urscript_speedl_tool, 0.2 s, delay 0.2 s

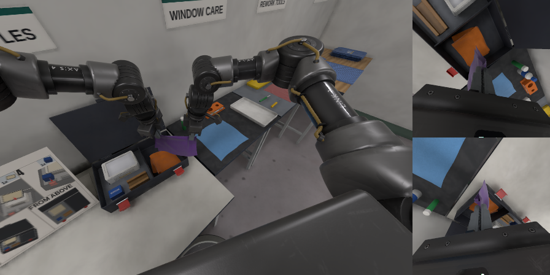R -64 455 411, -22 98 3, 7 4 -100, 3. L -213 448 416, -3 97 23, 18 -22 96, 3. Base. Head -17 48. Camera 664, 0 75 67, 100 0 0

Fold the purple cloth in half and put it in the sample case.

speedl(in_tool([-0.085, 0.018, 0.025, 0.17, -0.06, 0.93]), a=5) # right
rq_move(245) # right
speedl(in_tool([0.080, 0.105, 0.035, -0.15, 0.01, 1.00]), a=5) # left
rq_move(245) # left
set_base([0.000, 0.000, 0.00])
set_head([0.00, 0.00])
